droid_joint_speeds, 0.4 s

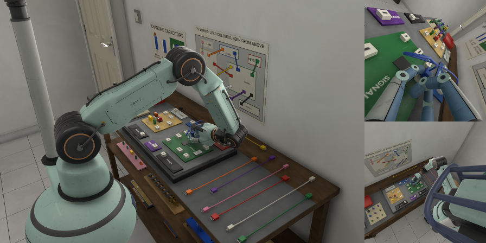R joints 8 59 93 66 78 -83, 474 152 62, -15 92 -37, 93 25 25, 11, tips 0 -9 148, -17 -10 105, -2 12 145. Torso joints 320. Base. Camera -118 -802 758, 43 76 -49, 84 -53 -8

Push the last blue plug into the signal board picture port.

[0.01, 0.15, -0.16, 0.00, 0.18, 0.15, 1.00, 0.000, 0.000, 0.000, 0.000, 0.000, 0.000, 0.000, 0.000, 0.000, 0.000, 0.000, 0.000, 0.000]
